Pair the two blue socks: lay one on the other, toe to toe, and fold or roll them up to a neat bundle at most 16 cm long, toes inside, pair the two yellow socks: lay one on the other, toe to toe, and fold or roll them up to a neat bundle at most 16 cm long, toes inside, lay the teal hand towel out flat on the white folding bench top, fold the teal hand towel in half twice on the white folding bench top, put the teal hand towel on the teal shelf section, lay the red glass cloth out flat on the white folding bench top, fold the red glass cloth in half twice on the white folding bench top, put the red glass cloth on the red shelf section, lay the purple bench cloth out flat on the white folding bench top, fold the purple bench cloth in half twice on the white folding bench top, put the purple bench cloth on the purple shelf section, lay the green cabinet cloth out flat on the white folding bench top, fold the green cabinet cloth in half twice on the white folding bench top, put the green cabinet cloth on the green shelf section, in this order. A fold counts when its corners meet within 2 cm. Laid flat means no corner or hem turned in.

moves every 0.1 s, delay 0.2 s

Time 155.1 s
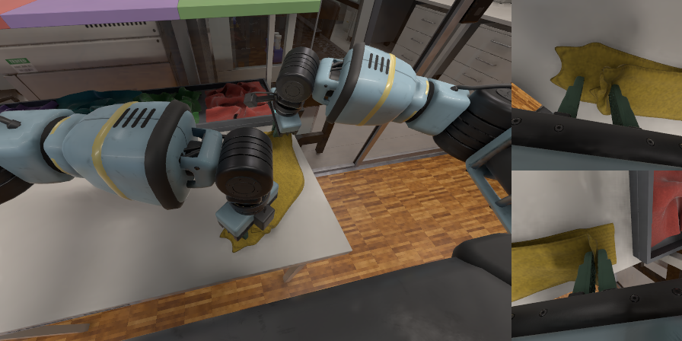C552 R515590357491592539478460589006e592545306 L497599288501600501565499576036e421536283 E488552

R500494499508500502500
R500496500505500501500
R500498501503500500500
hold
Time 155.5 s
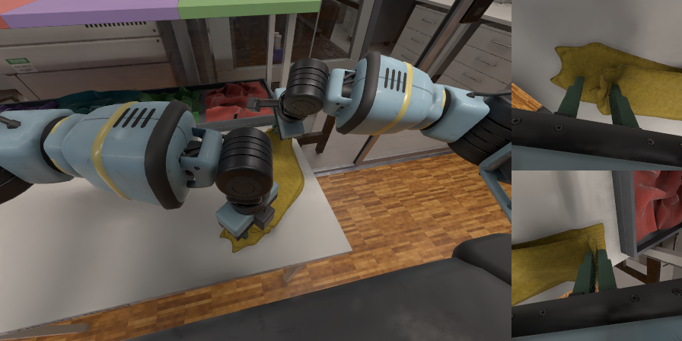C552 R515587356487583554481445581006e596546304 L497599288501600501565499576036e421536283 E488552

hold
R500500500
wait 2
R500502502502500501500
R499504504504500501500
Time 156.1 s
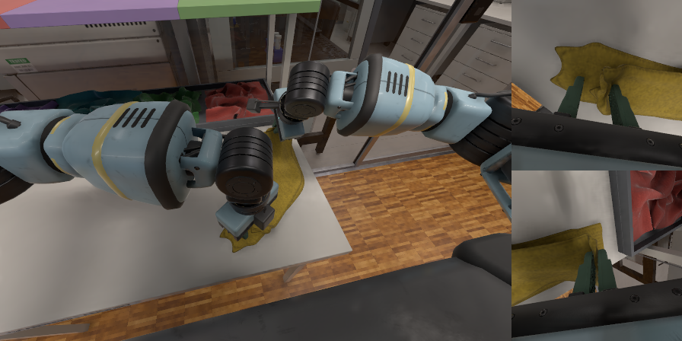C552 R515586356487582556481443580006e597546304 L497599288501600501565499576036e421536283 E488552

R499508506505500502500
R498510507507500502500
R499511506506500502500
R499511504505500501500
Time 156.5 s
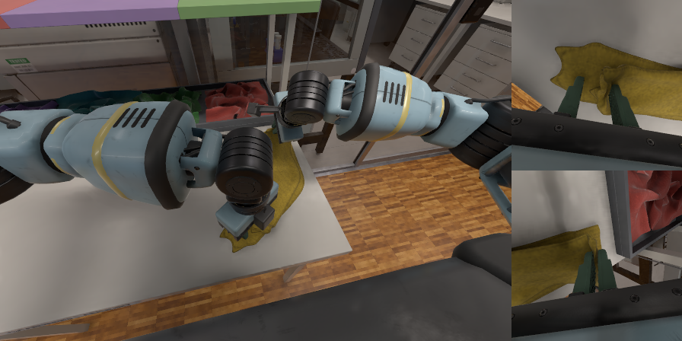C552 R515588358486578561482438576006e597547304 L497599288501600501565499576036e421536283 E488552

R500510502
R500509499
R500508498
R500508498
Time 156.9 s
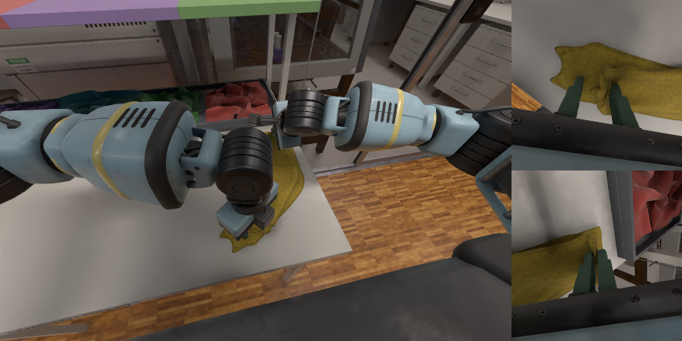C552 R515593359485574565483433572006e598551303 L497599288501600501565499576036e421536283 E488552

R500505498499500500500
R500504498496500500500
R501503497493500499500
R501502497491500498500
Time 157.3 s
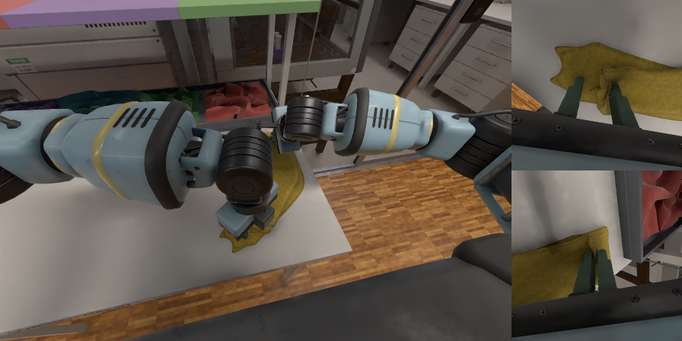C552 R515595358485575564483434573006e598553303 L497599288501600501565499576036e421536283 E488552

R500502497490500497500e493491504
R500503496488500497500
R501503496487500497500
R501503497487500497500
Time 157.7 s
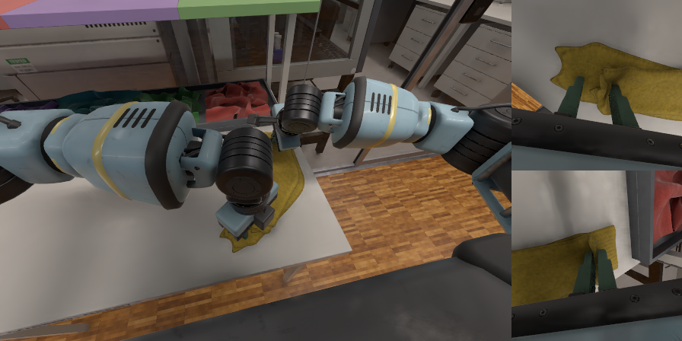C552 R515597357487584553481445581006e596551304 L497600288501600501565499576036e421536283 E488552

R500502498487500497500
R501503498486500496500
R500503498485500496500
R500503499484500496500
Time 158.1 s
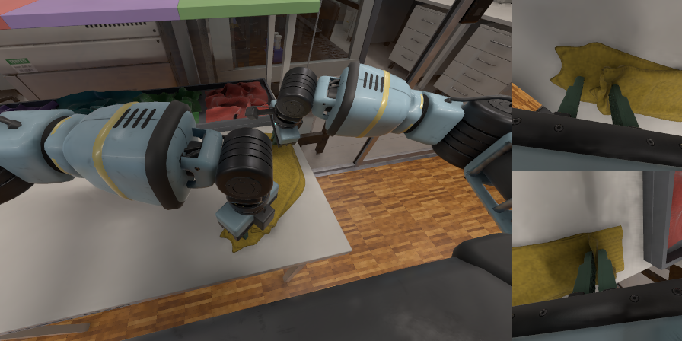C552 R515598356491593536479463590006e592549306 L497600288501600501565499576036e421536283 E488552

R500503499485500496500
R500503499487500497500
R500502499490500498500
R501502499493500498500
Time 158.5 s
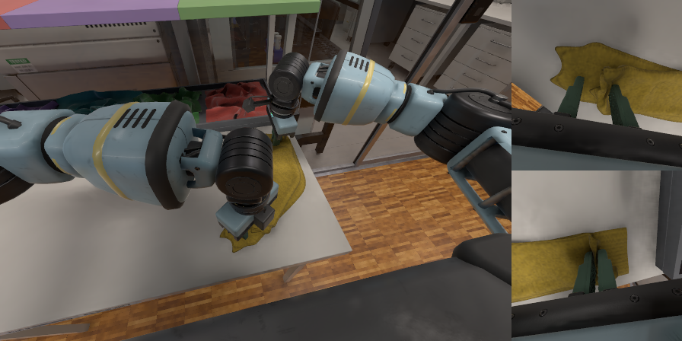C552 R515599355497599514477485596006e585548308 L497600288501600501565499576036e421536283 E488552

R501502500496500499500
hold
R500502500
hold
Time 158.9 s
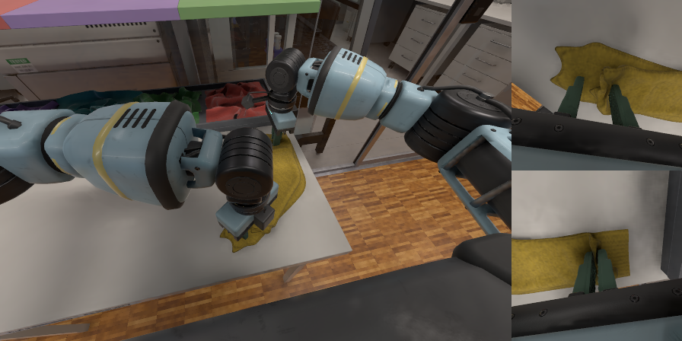C552 R516599355498600505477494597006e581548309 L497600288501600501565499576036e421536283 E488552

hold
R501499500502500500500
R501495500505500501500
R501490501509500502500
R500486501512500502500
R500484501514501503500e517491497
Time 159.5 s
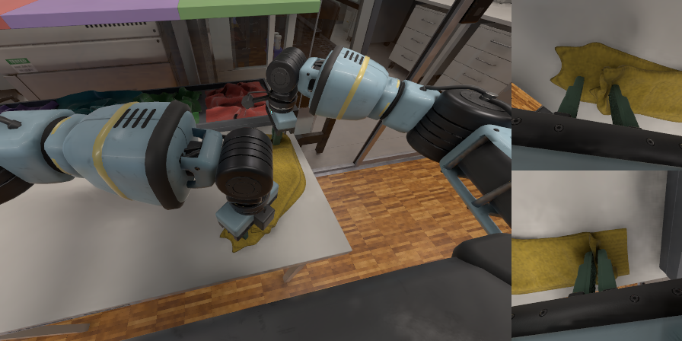C552 R516598355498600508477491597006e582547308 L497600288501600501565499576036e421536283 E488552

R500483502515501504500
R500486502516500503500
R499490502516500503500
R499496502516500504500
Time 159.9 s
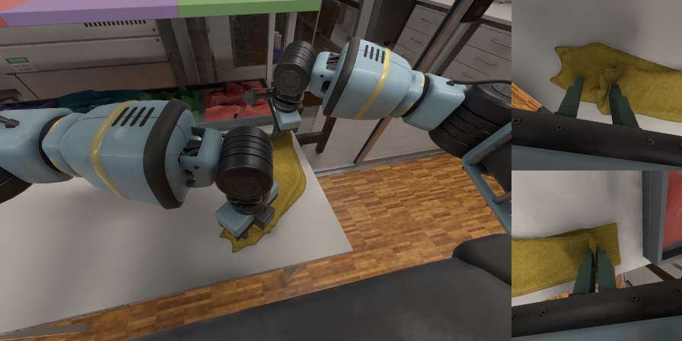C552 R516590355494596528478471593006e589543307 L497599288501600501565499576036e421535283 E488552

R500499502517500504500
R500501502518499504500
R499502502518499504500
R499502502515500504500
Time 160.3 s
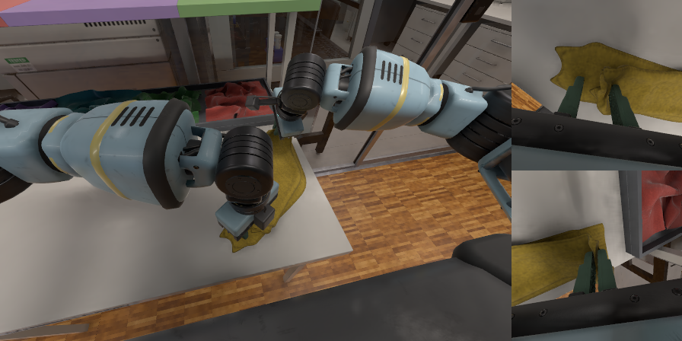C552 R515588356489585551481448583006e595545305 L497599288501600501565499576036e421535283 E488552

R499501502510500503500
R500501501505500501500
hold
hold
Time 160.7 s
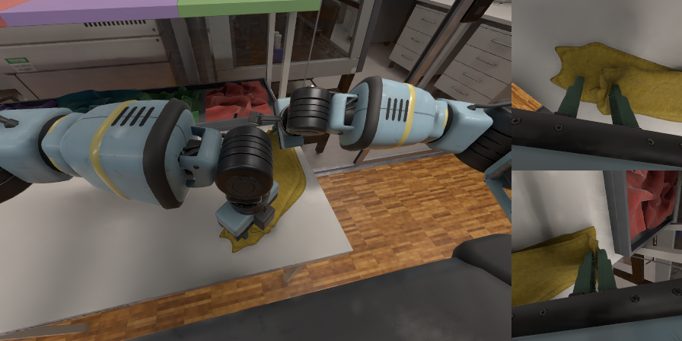C552 R515588357484572568483430570006e599548303 L497599288501600501565499576036e421535283 E488552

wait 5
R500502499
R500504498
R501506497500500501500
R501507495
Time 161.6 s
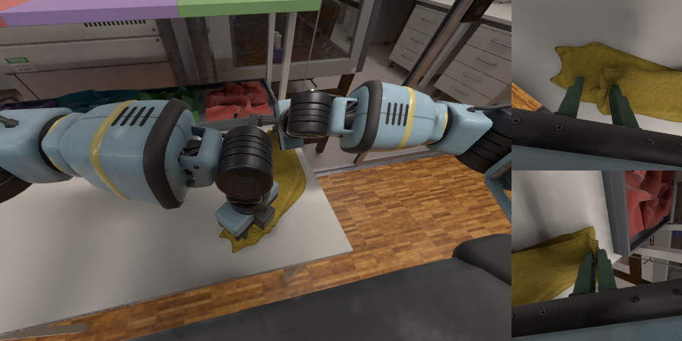C552 R515588356485571569483430569006e599549302 L497599288501600501565499576036e421535283 E488552

R501507494
R501506494e502500499
R502506494e503500499
R501506493e503501498
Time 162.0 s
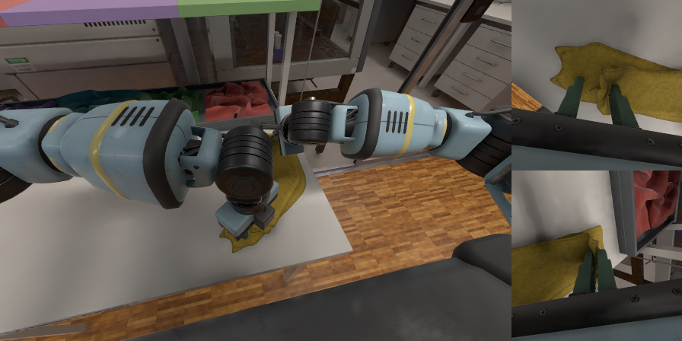C552 R516591354484571569484429569006e600551302 L497599288501600501565499576036e421535283 E488552

R501506492
R502506492
R502507491500500500500
R501505493
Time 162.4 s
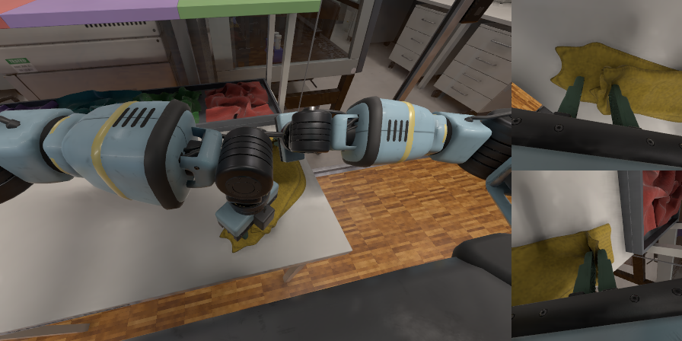C552 R516594352484571569484429569006e601551301 L497600288501600501565499576036e421536283 E488552

R501504495
R501503496
hold
hold
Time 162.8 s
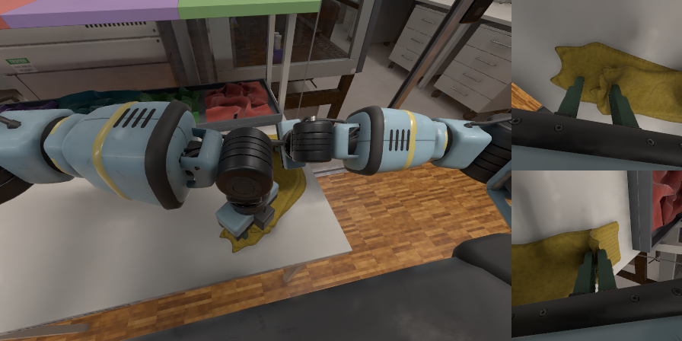C552 R517596348484570569484429569006e602553301 L497599288501600501565499576036e421536283 E488552

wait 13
R501498502
R502495504
R504491508
R505489510
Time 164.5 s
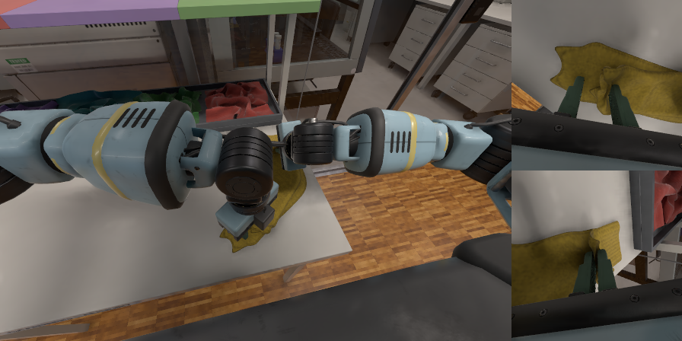C552 R517596348484571569484429569006e603553300 L497599288501600501565499576036e421536283 E488552

R504490511
R503493510
R500497510
R497501510
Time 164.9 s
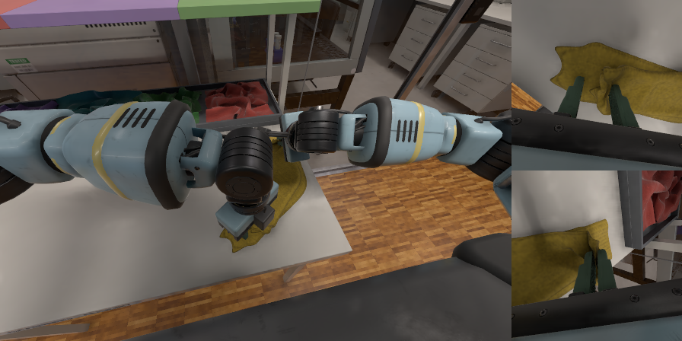C552 R519592352484571569484429569006e604551300 L497599288501600501565499576036e421536283 E488552

R495503510
R495505509
R496505508
R497505506
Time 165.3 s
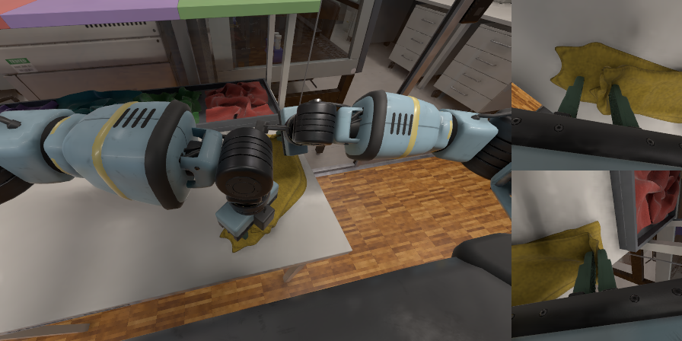C552 R518592356484571569484429569006e602551301 L497599288501600501565499576036e421536283 E488552

R499504503
R499504501500500500497
hold
R500502501
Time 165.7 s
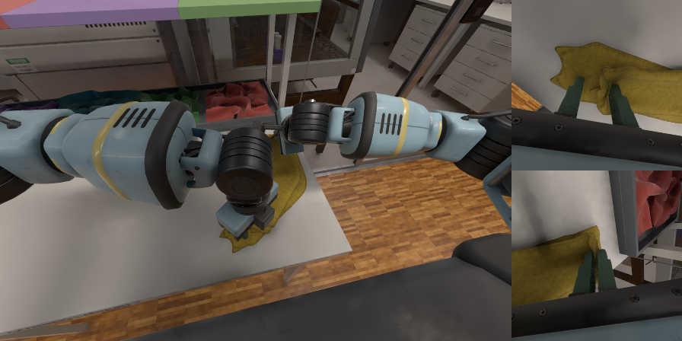C552 R517594358484571569484429569006e601552302 L497599288501600501565499576036e421536283 E488552

hold
hold
hold
hold
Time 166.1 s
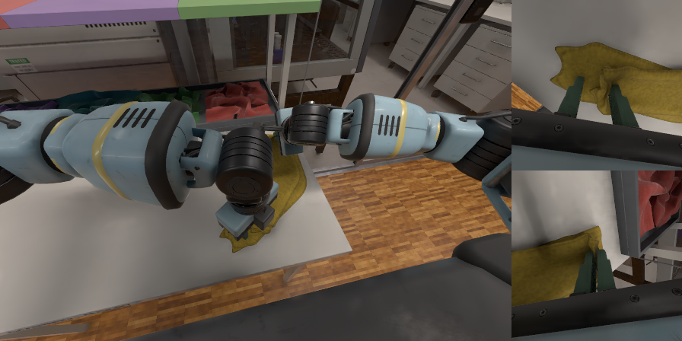C552 R517595359484571569484429569004e600552302 L497599288501600501565499576036e421536283 E488552

hold
R500500500500500500514
R500500500500500500504
hold
R500501501500500499494
R500501501500500499507
hold
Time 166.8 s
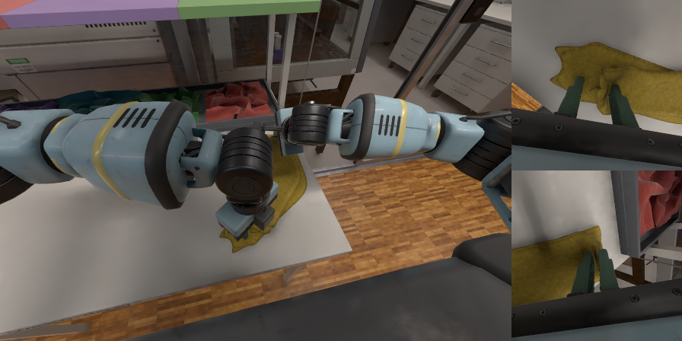C552 R517595359484571569484429569006e601552302 L497599288501600501565499576036e421536283 E488552

R500500500500500500504
R499500500
hold
R500500499
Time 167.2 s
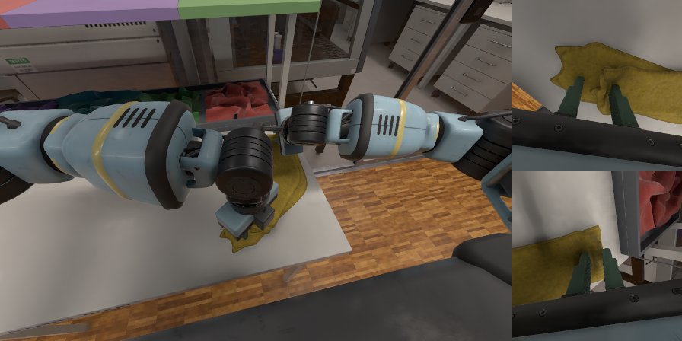C552 R517595359484571569483429569017e600552302 L497599288501600501565499576036e421536283 E488552

R501498497
R501497495
R501495494500500500503
R501494492e504494500
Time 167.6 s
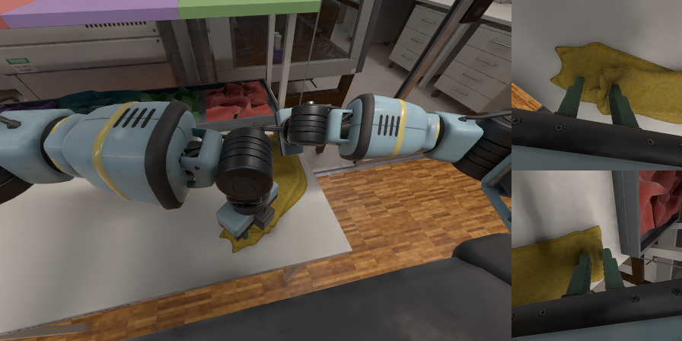C552 R517595358484571569483430569017e600552302 L497599288501600501565499576036e421536283 E488552

R502493492
R502494493500500500500
R501493495
R500495497
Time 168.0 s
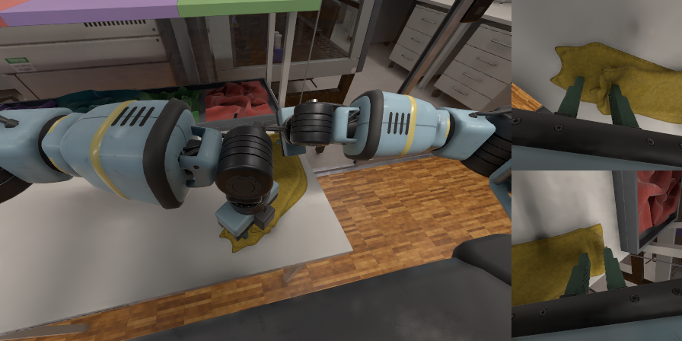C552 R517592355484571569483430569020e602550301 L497599287501600500565499576036e421535283 E488552

R500496499497500499503
R500497500492500498500
R500497501487500497500
R500498502484500496500
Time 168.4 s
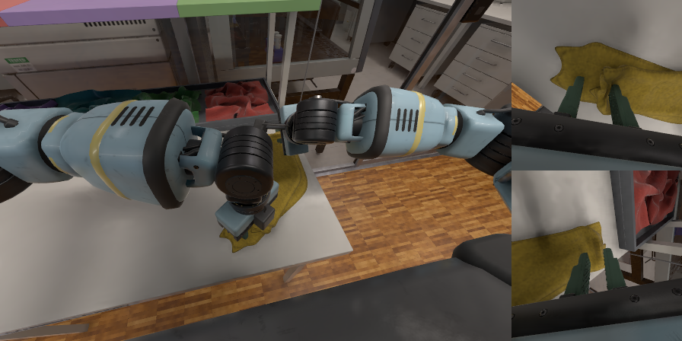C552 R518589353485572568483431570022e602548301 L497599287501600501565499576036e421535283 E488552

R500499501482500496500
R499498501482500496500
R500498500484500496503
R500499500489500497500
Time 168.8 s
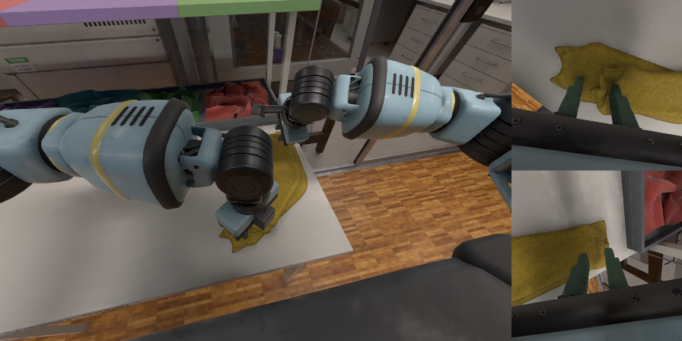C552 R518588354489586550480449583023e598545304 L497599287501600500565499576036e421535283 E488552

R500500500493500498500
hold
hold
hold
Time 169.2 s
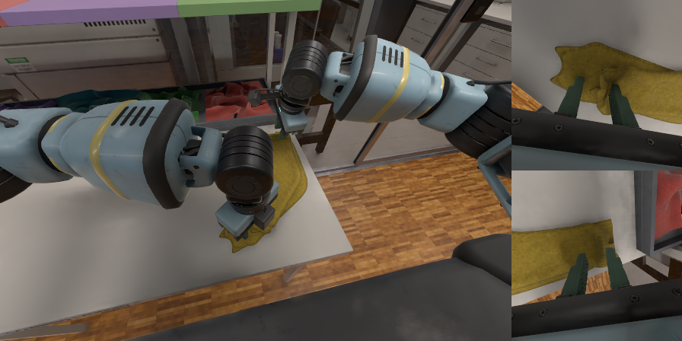C552 R518588354493594534478465591026e593543306 L497599287501600500565499576036e421535283 E488552

hold
hold
R506495498498501500504 L499504499500500500500
R512490496495502500509 L499505499501500499500
R519487494493502500500e511490496 L499505499501500499500
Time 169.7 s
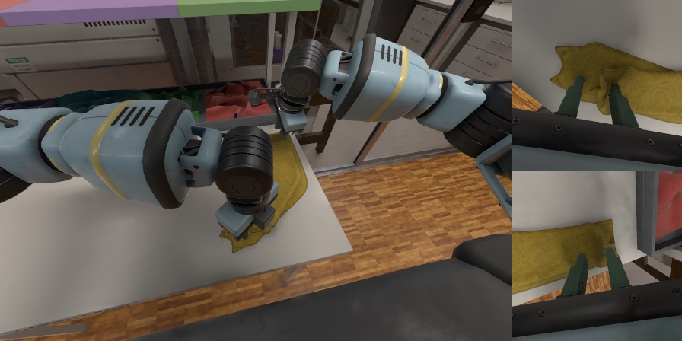C552 R518588353493594533478466592026e593543306 L497599287501600501565499576036e421535283 E488552

R524488493492503500500 L499505500501500499495
R527490492493503499500
R528494492495503499503 L500505500500500501495
R530496491496503500500 L500505500499500501500
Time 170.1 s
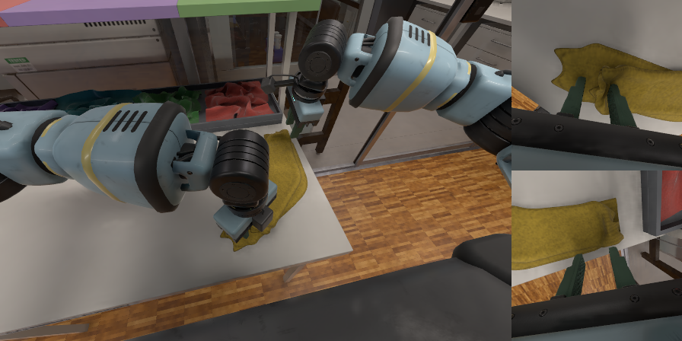C552 R527583351494597524482476595035e598540304 L497599288504600504565494576032e419536283 E488552

R533497490496503500500 L501505501499500501494
R534497490496503499500
R533497490496503499504 L501505501499500501496
R531499491497503500500e521497485 L502505502
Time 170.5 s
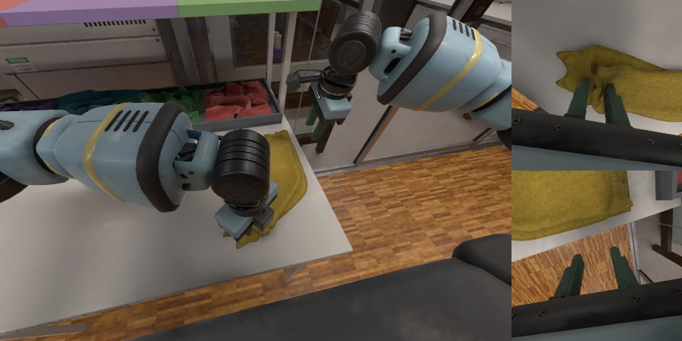C552 R540581346496598518486481597038e607539299 L498599288504600504565494576022e419536283 E488552

R529500492497503500500e520497485 L502505502499501501495
R527500493498503500500e517498486 L502505502
R525501493498503500500 L501505502499500500496
R525500494498503500500 L502505502
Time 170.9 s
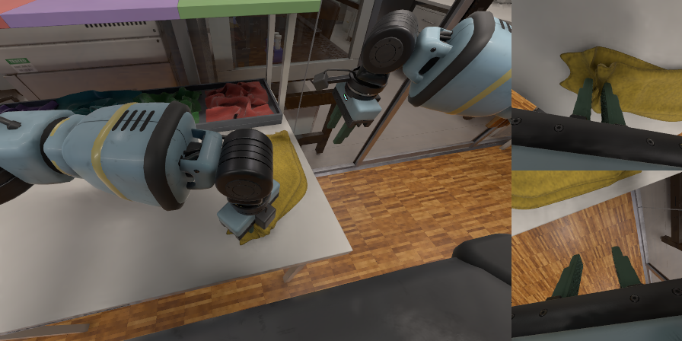C552 R553580343497599514490486598042e617539292 L498599289503600504566495575013e421536283 E488552

R524502494498503499500 L501505502499500500497
R522500495498504500500 L502505502
R519500495499504500500 L502505502
R514500497
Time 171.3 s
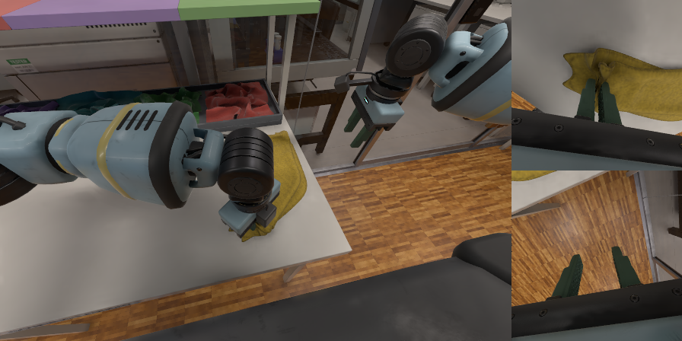C552 R564581340497599512495488599042e624540286 L499600290504600503566495575007e421536283 E488552

R509501498499501500500 L501505501
R504501499
hold
hold
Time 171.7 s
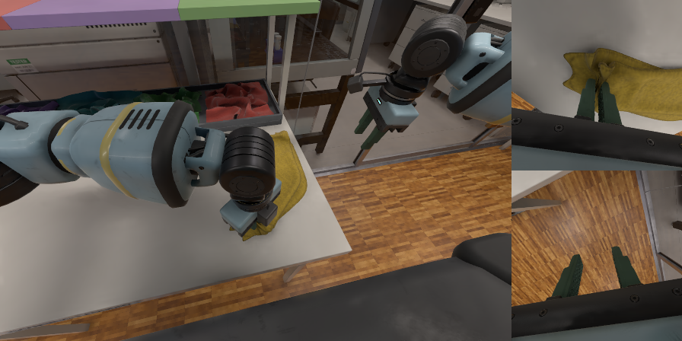C552 R569581338497599511498489599042e628540282 L499600290504600503566495575007e421536283 E488552

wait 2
L501502502499499501500
L501498503
L502492504498498501500
L502485505498497502500
L502481506498497502500
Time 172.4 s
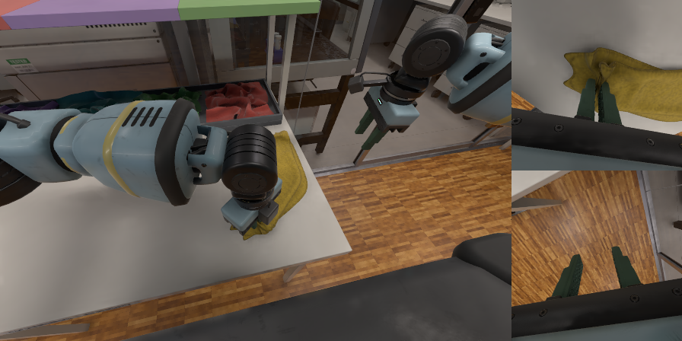C552 R569581338497599510498490599042e628540282 L499599291503600503565496576007e422536283 E488552

L502480508498497501500
L503481511499495501500
L504481513501494500500
L506480518503492499500
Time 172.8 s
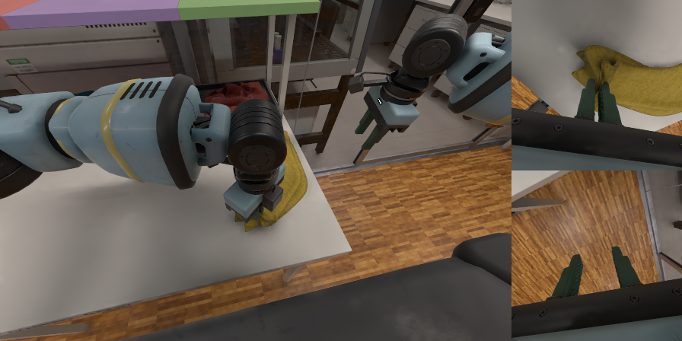C552 R569581338497599510498489599042e628540282 L500592293501600500562500579007e424533284 E488552

L507481523504490499500
L508483526504489498500
L509486526505489498500e509489499
Re500500500 L509489527505488498500
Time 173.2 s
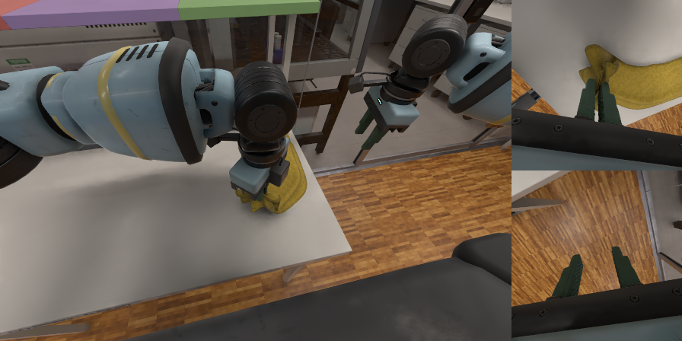C552 R569581338498599510498489599042e628540282 L503584301501600503552497585007e427528284 E488552

L509490528506487497500
L510492529506486496500
L510496529506486496500
L510498531507486495500
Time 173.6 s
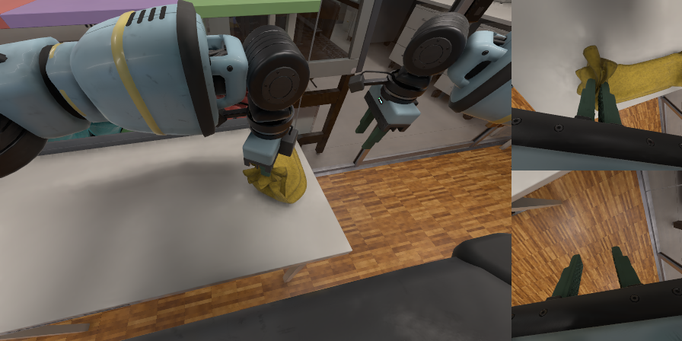C552 R569581338497599511498489599042e628540282 L507578313504599511536489593007e432524284 E488552

L510501532507485494500
L510503531507485494500
L510505531507485494500
L510507530507487494500
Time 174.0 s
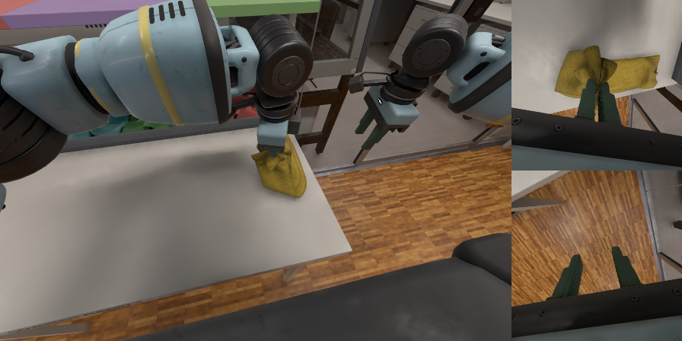C552 R569581338498599510498490599042e628540282 L511577325507598521514479597006e437525284 E488552

L509509528506489494500
L508513525506491494500
L507517523506492495500e508510501
Re500499500 L506517518505494496500e507508501
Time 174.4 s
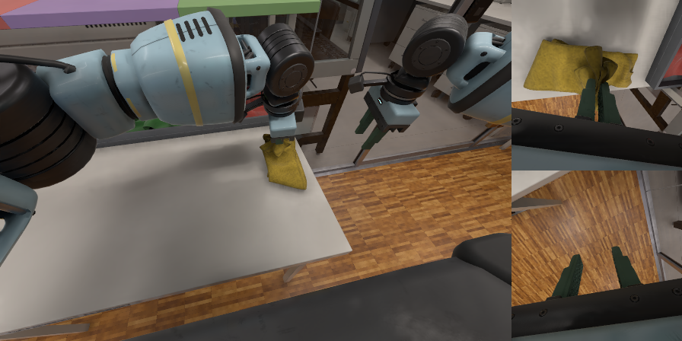C552 R569581338498599510498489599042e628540282 L515580338511594531493470595006e442529285 E488552

L504516514504495497500
L503515510503497497500
L502519507503497498500
L502517506503498498500
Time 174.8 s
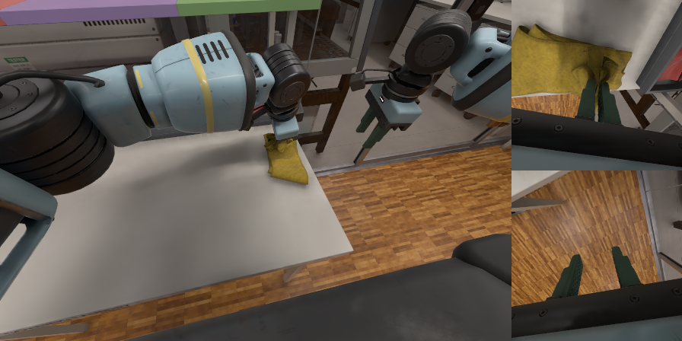C552 R569580338497599511498489599042e628538282 L518586346513591539481464591006e445532285 E488552

L502516504502498498500
L501512503
L501509502501499499500
hold
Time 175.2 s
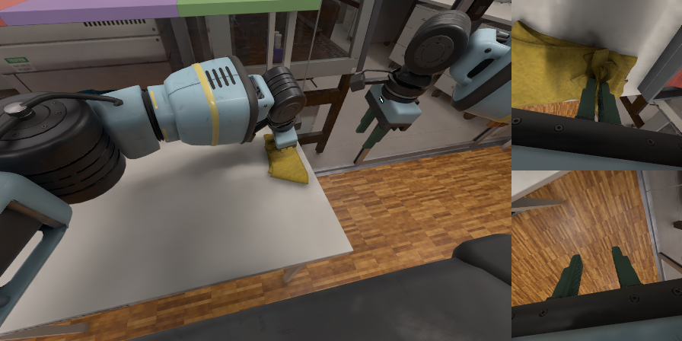C552 R569580338497599510498489599042e628538282 L519593349514589542477461589006e446537285 E488552

hold
hold
hold
L500501500500500500503
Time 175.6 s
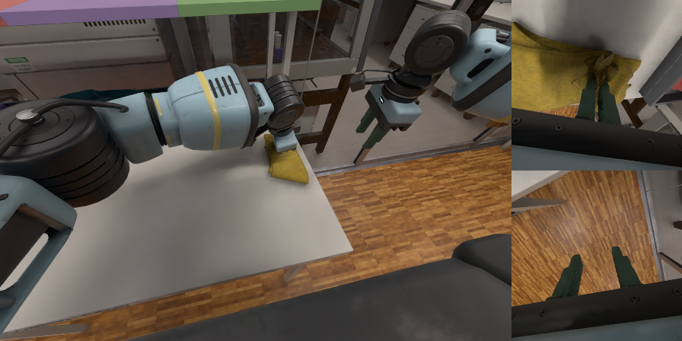C552 R569580338497599510498489599042e628538282 L519596349515589543476461589006e446538286 E488552

hold
L500500501500500500508
L500499501
L500499500499500500506
L500498499
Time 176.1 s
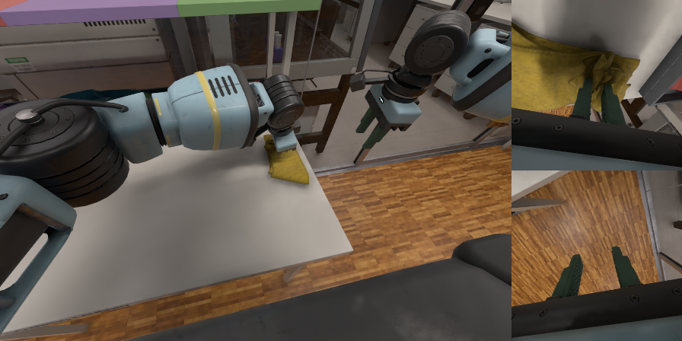C552 R569580338497599510498489599042e628538282 L519595349515589544476460589015e446538285 E488552

L500498499500500500504
L500496499
L500494499500500500504
L501492498
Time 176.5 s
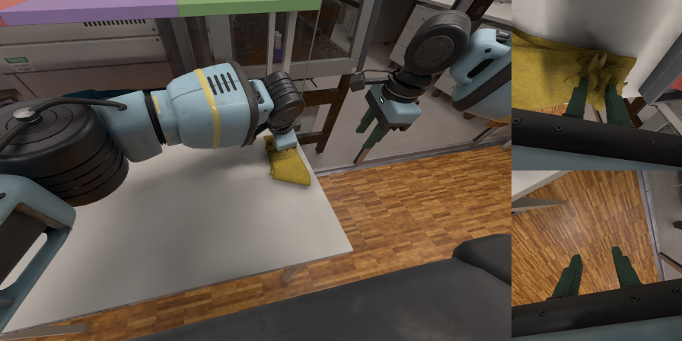C552 R569580338497599510498490599042e628538282 L519594349515589543476461589025e446538285 E488552

L500487495499502501503e498489499
L498481491499505503500e495484499
L496477488499508504503e492484499
L494477486498509505500e491485499
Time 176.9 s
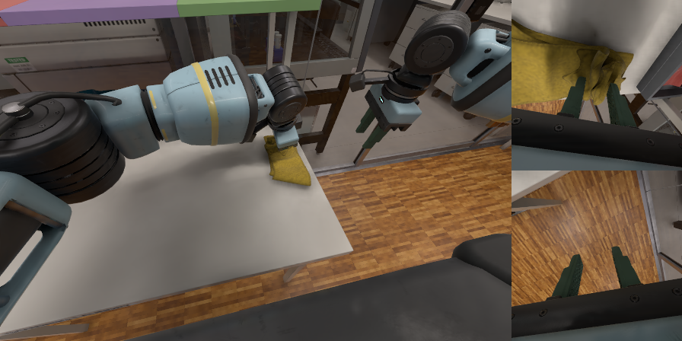C552 R569580338497599510498490599042e628539282 L519591348515589542477461589032e446536285 E488552

L491478486498510505500e488484498
L488487485498511506500
L484487485498511506500
L480492483498512506500
